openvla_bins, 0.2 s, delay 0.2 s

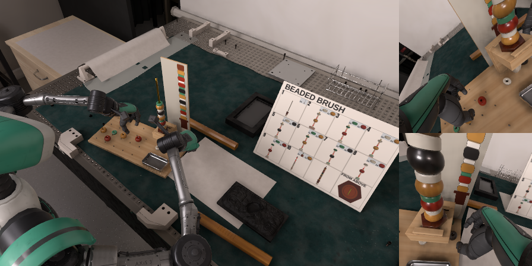R -73 53 1111, -26 46 85, 72 -50 48, 22, tips 15 21 124, 15 72 125, 6 44 75, -10 40 66, -22 39 60. L -266 -24 1166, 1 69 72, -56 60 -57, 23, tips 15 -21 124, 15 -73 125, 6 -44 75, -10 -41 66, -22 -39 60. Base. Camera 1706, -1 -70 -72

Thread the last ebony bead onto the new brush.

128 128 128 128 128 128 58 128 128 128 128 128 128 128 128 128 128 128 128 128 128 128 128 128 128 128 128 128 61 128 128 128 128 128 128 128 128 128 128 128 128 128 128 128 128 128 128
